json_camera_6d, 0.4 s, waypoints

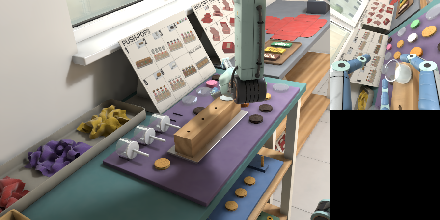R 200 -97 1169, -5 -17 98, 22 96 18, 78, tips 0 -45 146, 41 24 146, -41 24 147. Base. Camera 651, -10 -87 -48
{"arm": {"position": [0.200, -0.097, 1.169], "rotation": [0.974, -0.227, 0.015, 0.221, 0.959, 0.179], "gripper": 0.078, "thumb": [0.000, -0.045, 0.146], "index": [0.041, 0.024, 0.146], "middle": [-0.041, 0.024, 0.147]}, "base": [0.000, 0.000, 0.000]}

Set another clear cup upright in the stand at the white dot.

{"arm": {"position": [0.166, -0.130, 1.147], "rotation": [0.927, -0.361, 0.099, 0.368, 0.927, -0.068], "gripper": 0.067, "thumb": [0.000, -0.041, 0.145], "index": [0.033, 0.020, 0.145], "middle": [-0.034, 0.020, 0.146]}, "base": [0.000, 0.000, 0.000]}
